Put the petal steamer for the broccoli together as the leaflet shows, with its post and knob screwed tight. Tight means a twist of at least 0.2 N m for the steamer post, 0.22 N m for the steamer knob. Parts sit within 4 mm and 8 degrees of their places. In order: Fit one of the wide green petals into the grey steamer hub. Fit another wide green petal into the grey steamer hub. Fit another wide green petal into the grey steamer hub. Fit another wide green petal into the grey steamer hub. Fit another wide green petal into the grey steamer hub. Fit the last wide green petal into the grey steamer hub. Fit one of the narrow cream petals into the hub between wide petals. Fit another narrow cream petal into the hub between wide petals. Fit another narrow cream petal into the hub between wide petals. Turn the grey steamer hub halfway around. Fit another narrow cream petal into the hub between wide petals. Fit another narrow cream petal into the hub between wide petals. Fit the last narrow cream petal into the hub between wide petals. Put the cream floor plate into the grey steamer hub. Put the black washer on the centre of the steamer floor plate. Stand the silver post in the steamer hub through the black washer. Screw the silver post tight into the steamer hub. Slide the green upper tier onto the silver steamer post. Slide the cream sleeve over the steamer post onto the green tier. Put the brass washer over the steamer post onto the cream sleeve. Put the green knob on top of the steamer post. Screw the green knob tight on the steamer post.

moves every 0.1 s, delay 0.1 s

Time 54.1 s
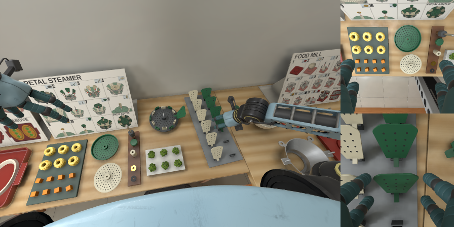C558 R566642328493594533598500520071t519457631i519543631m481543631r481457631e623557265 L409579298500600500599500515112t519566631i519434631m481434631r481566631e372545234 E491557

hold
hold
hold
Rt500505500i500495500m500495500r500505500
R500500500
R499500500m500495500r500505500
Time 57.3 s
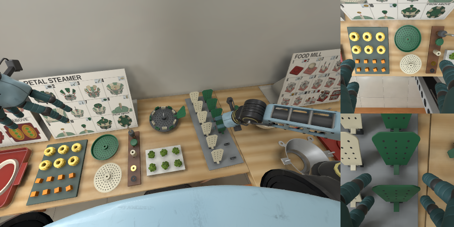C558 R565644328493594533598500520070t519457631i519543631m481543631r481457631e622558266 L409579298500600500599500515112t519566631i519434631m481434631r481566631e372545234 E491557

hold
R500499498
R500499497
R501499494500501500500
R502499492
R502499491
R501499491
R501500493
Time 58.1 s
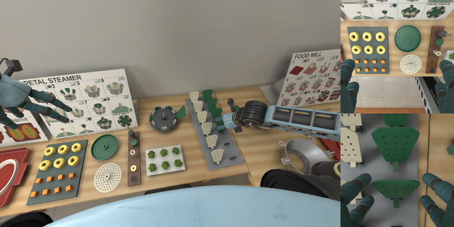C558 R566643326493594534598500520070t519457631i519543631m481543631r481457631e623557265 L409579298500600500599500515112t519566631i519434631m481434631r481566631e372545234 E491557

R501500495500501499500
hold
hold
hold
hold
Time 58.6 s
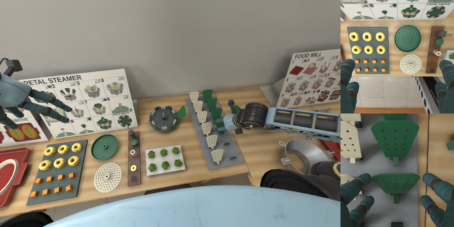C558 R566643324494594533598499519070t519457631i519543631m481543631r481457631e623556264 L409579298500600500599500515112t519566631i519434631m481434631r481566631e372545234 E491557

R499499498
Rt500505500i500495500m500495500r500505500
hold
Rt500505500i500495500r500505500
Rt500502500
Rt500504500i500492500m500494500r500506500
hold
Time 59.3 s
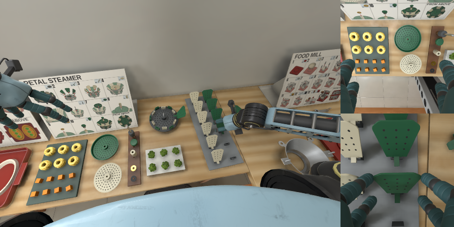C558 R566643324494594533598499519064t519460631i519540631m481539631r481461631e623557264 L409579298500600500599500515112t519566631i519434631m481434631r481566631e372545234 E491557

Rt500506500i500491500m500494500r500506500
Rm500496499r500505499
hold
Rr500501500
Rt500504499i500493499m500502500r500498500
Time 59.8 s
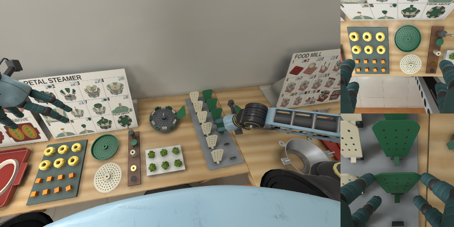C558 R566643324494594533598499519063t519461631i519539631m481533631r481467631e623557264 L409579298500600500599500515112t519566631i519434631m481434631r481566631e372545234 E491557

Rt500503500i500494500m500503501r500497501
Rt500502500i500495500m500504501r500496501
Ri500496500
Rt500503500i500495500r500499500
Rt500506499i500491499m500497499r500503499
Rm500496499r500504499
Ri500490499m500496499r500504499
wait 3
R500498500
R500496500
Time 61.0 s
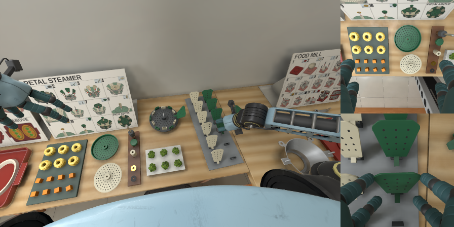C558 R566643324495594533598499519062t519461631i519539631m481531630r481469630e623557264 L409579298500600500599500515112t519566631i519434631m481434631r481566631e372545234 E491557

R500494500
R500492499
R500490498
R500488498
R500489499
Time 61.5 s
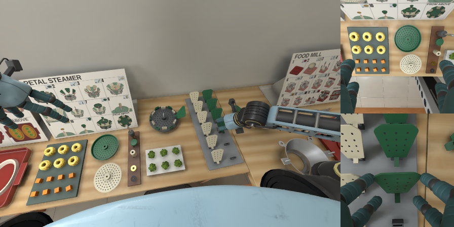C558 R566640324495594534598499519062t519461631i519539631m481531630r481469630e623555263 L409579298500600500599500515112t519566631i519434631m481434631r481566631e372545234 E491557

R500491499
Rt500500501i500501501m500504501r500495501
Ri500504501
R500500499r500496501
hold
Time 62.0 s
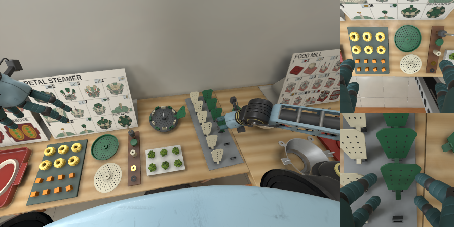C558 R566638324494594534598499519053t519465631i519534631m481534631r481466631e624554262 L409579298500600500599500515112t519566631i519434631m481434631r481566631e372545234 E491557

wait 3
R500501499499500501500t500494500i500507500m500507500r500493500
R501501499497500501500
R502502499495500502500r500494500
R503502499494500503500
R503502499493501503500
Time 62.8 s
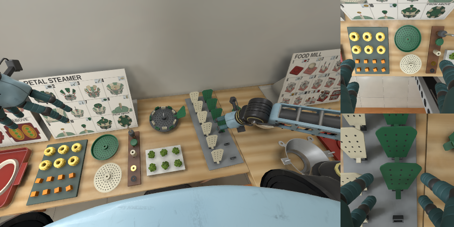C558 R566639324493595531598501519065t519459631i519541631m481540631r481459631e624555263 L409579298500600500599500515112t519566631i519434631m481434631r481566631e372545234 E491557

R504502499492501503500
R503502499492500503500
R503503500491500503500
R503503500492500504500
R503503499492501504500
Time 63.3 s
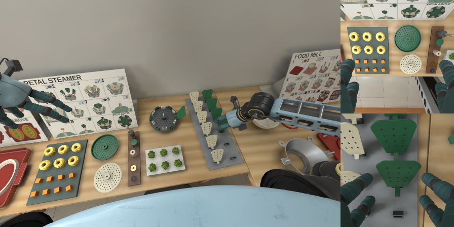C558 R567640324489597520598507518067t519459631i519541631m481541631r481459631e623555264 L409579298500600500599500515112t519566631i519434631m481434631r481566631e372545234 E491557

R503502499493501503500
R502501498494500502500
R500501500
R500502501
R500503502
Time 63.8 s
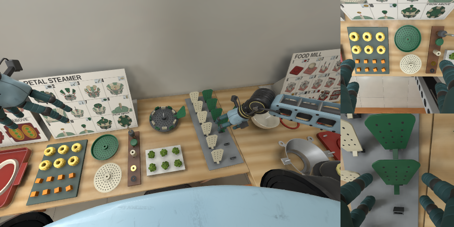C558 R568641323485598511598513516067t519459631i519542631m481541631r481459631e623556265 L409579298500600500599500515112t519566631i519434631m481434631r481566631e372545234 E491557

R500504502
R499504503
R499504503
R499504503
R499503502
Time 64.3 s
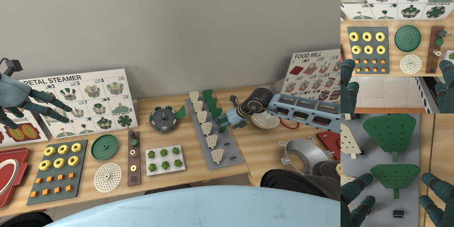C558 R567643325485598511598513516067t519459631i519542631m481541631r481459631e622557266 L409579298500600500599500515112t519566631i519434631m481434631r481566631e372545234 E491557

hold
hold
hold
R499500500
R498500500t500505500i500496500m500495500r500505500
R498500500500501500500
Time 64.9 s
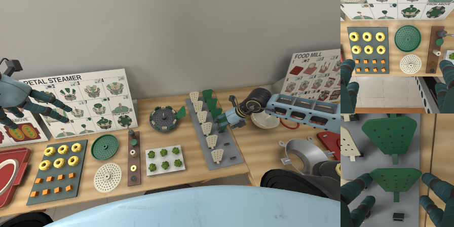C558 R567644326485598511598513516066t519459631i519541631m481541631r481459631e622558267 L409579298500600500599500515112t519566631i519434631m481434631r481566631e372545234 E491557

Ri500495500
Rt500501500i500499500m500499500r500501500
Rt500502500i500497500m500497500r500503500
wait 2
Rt500502500i500497500m500498500
Rr500502500
Rt500502500
hold
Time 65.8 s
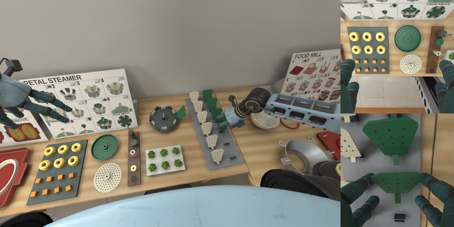C558 R567644326485598511598513515058t519464631i519538631m481534631r481466631e621558268 L409579298500600500599500515112t519566631i519434631m481434631r481566631e372545234 E491557

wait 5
Rr500499500
hold
hold
hold
Rr500501500
hold
R500499499
R500497499
R500496500
R500494500
R500493500r500499500
R500492500
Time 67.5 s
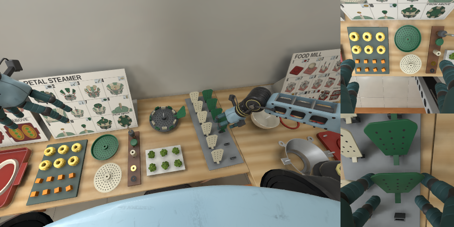C558 R567642326486598511598513515058t519464631i519538631m481534631r481466631e622558267 L409579298500600500599500515112t519566631i519434631m481434631r481566631e372545234 E491557

R500493499
R500494499
R500495499
R500497499
hold
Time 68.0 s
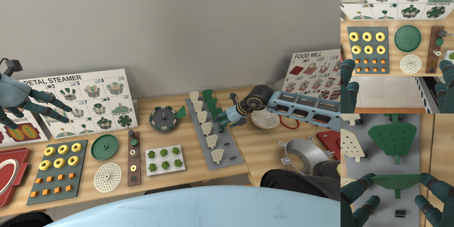C558 R566640326485598511598513516057t519464631i519538631m481534631r481466631e622557267 L409579298500600500599500515112t519566631i519434631m481434631r481566631e372545234 E491557

Rr500501500
Ri500497500
hold
hold
hold
Rr500499500
Ri500498500
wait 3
Ri500497500
Rr500501500
hold
hold
R500499498501500499500
R499499497501499497500
R499500495501499495500r500499500
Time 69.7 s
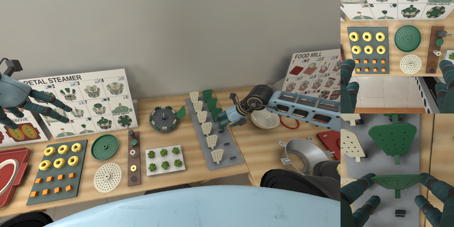C558 R566640326486598511598512516057t519464631i519537632m481534631r481466631e622557267 L409579298500600500599500515112t519566631i519434631m481434631r481566631e372545234 E491557

R498501494501499493500i500498500
R497501494501498492500
R497501494502498492500
R497501495502499493500
R498501496501499494500i500497500
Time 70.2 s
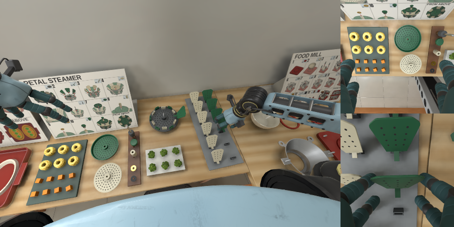C558 R566640324495599513598502518057t519464631i519538632m481534631r481466631e621558268 L409579298500600500599500515112t519566631i519434631m481434631r481566631e372545234 E491557

Rr500501500
R499500499i500497499
hold
hold
R500499499
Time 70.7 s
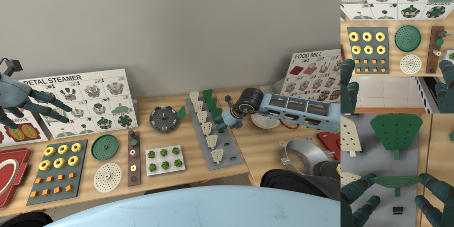C558 R565641323500599513598498519057t519464631i519537631m481534631r481466631e621559270 L409579298500600500599500515112t519566631i519434631m481434631r481566631e372545234 E491557

R500499499501500500500i500498500r500499500
hold
hold
Rm500501500
R500499499499500500500i500498500
R501499498498500500500
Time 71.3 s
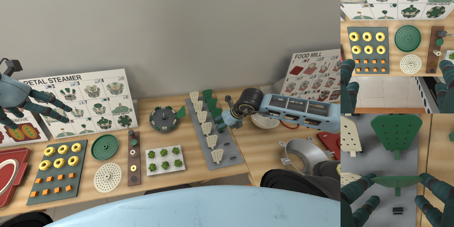C558 R565641323500599514598498519057t519464631i519537631m481534631r481466631e621559270 L409579298500600500599500515112t519566631i519434631m481434631r481566631e372545234 E491557

R501499498497500501500i500497500m500499500
R501499498496500501500r500501500
hold
R500501499
R500502499
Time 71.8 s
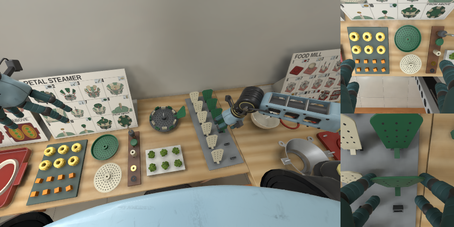C558 R566640323499600509598500519057t519464631i519537631m481534631r481466631e620559270 L409579298500600500599500515112t519566631i519434631m481434631r481566631e372545234 E491557

R499503499i500498500r500500499
R500503499r500499500
R500503499m500501500
R500503498
R500503498
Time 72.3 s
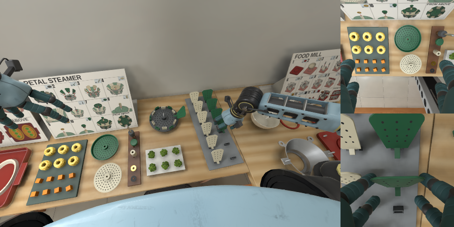C558 R566642323499600509598499519057t519464631i519537631m481534631r481466631e620560270 L409579298500600500599500515112t519566631i519434631m481434631r481566631e372545234 E491557

R500503498
Ri500497500m500499500r500501500
hold
hold
hold
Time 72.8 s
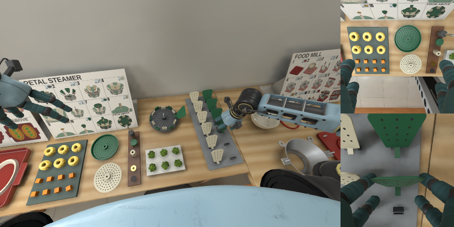C558 R565643323499600509598500519057t519464631i519537631m481534631r481466631e620560270 L409579298500600500599500515112t519566631i519434631m481434631r481566631e372545234 E491557

Ri500498500
R500500500m500501500
R500501500r500499500
R500502500
R501502500
R501503501
Ri500497500m500499500r500501500
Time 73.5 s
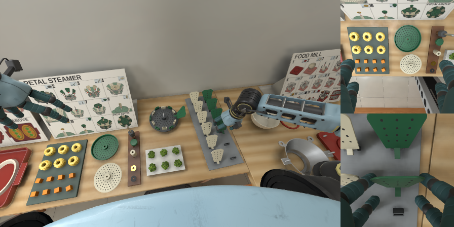C558 R566643323499600509598500519057t519464631i519537631m481535631r481465631e620561271 L409579298500600500599500515112t519566631i519434631m481434631r481566631e372545234 E491557

R500503500
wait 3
Ri500498500
Rm500501500r500499500
hold
Rt500501500i500499500
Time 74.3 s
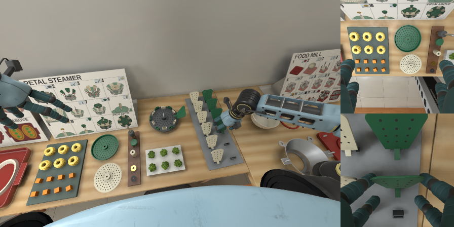C558 R566644323499600509598500519058t519464631i519538631m481534631r481466631e620561271 L409579298500600500599500515112t519566631i519434631m481434631r481566631e372545234 E491557

Rm500500499r500501500
Rt500499500i500501500m500501500r500499500
Rt500497500i500503500m500503500r500497500
Rt500497500
hold
hold
Ri500499500m500502500r500498500
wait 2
R500500499501500500500
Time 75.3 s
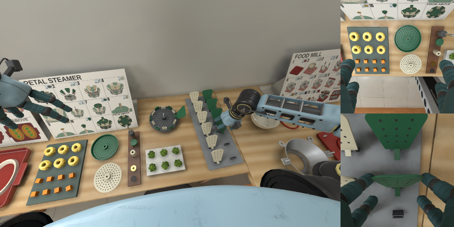C558 R566644323499600509598500519062t519461631i519540631m481538631r481462631e620561271 L409579298500600500599500515112t519566631i519434631m481434631r481566631e372545234 E491557

R500501500503500501500
R500501501506500501500
R500502502510500502500
R500503502513500503500
R499504502514500503500
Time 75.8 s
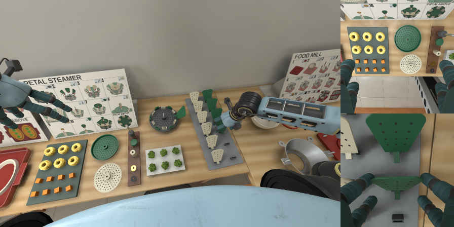C558 R565645324498599516598499518062t519461631i519539631m481538631r481462631e620560270 L409579298500600500599500515112t519566631i519434631m481434631r481566631e372545234 E491557

R500505502514500503500
R500504503514500503500
R500504503514500503500
R499503503514500503500
R499503502513500503500
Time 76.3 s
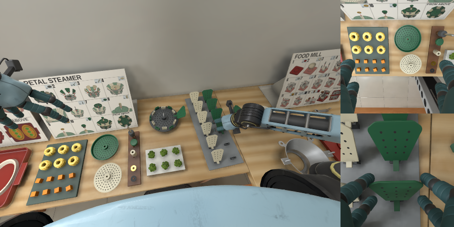C558 R565647326494593535598500518062t519461631i519539631m481538631r481462631e622559266 L409579298500600500599500515112t519566631i519434631m481434631r481566631e372545234 E491557

R500503502511500502500
R500502501508500502500
R500501500
hold
hold
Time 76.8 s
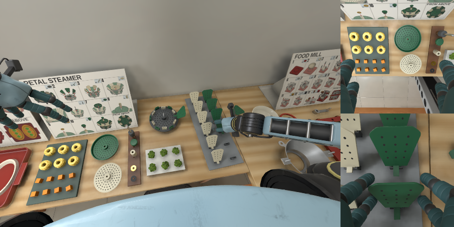C558 R565648328491588546598500518062t519461631i519539631m481538631r481462631e623559264 L409579298500600500599500515112t519566631i519434631m481434631r481566631e372545234 E491557

hold
Rt500506500i500494500m500494500r500506500
Rt500501500i500498500m500498500r500502500
Rt500505499i500493499m500492499r500507499
Rt500505500i500495500m500495500r500505500
Ri500495500m500495500r500505500
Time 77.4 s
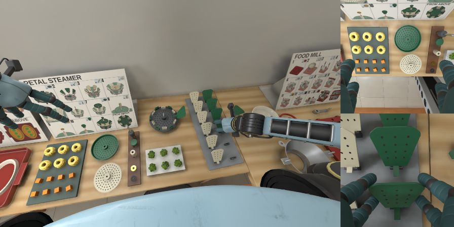C558 R565648328491588547598500518054t519465631i519535631m481534631r481466631e623558264 L409579298500600500599500515112t519566631i519434631m481434631r481566631e372545234 E491557

Rt499500500i500500501m500495500r500505500
Rt500502500i500497500m500497500r500503500
Rt500504499i500492499m500494499r500506499
Rt500505499m500495499r500505499
Rt500505499i500492499m500494499r500506499
Rr500506499
